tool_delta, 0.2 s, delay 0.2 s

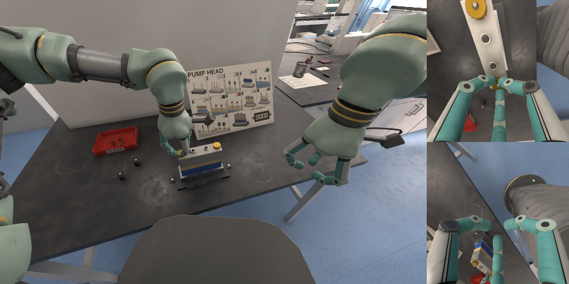R 222 304 211, 0 100 0, -69 0 -73, 24, tips 0 -20 132, 18 10 133, -17 10 132. L -100 365 324, 1 100 0, 55 0 -83, 13, tips 0 10 145, 11 -7 147, -19 -6 149. Base. Head 3 45. Camera 1335, 0 71 71, 100 0 0

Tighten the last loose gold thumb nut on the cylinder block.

R499500500500500500501t500500500i500500500m501500500 L497498506499499623487t500494498i486509492m522507489 B500500500
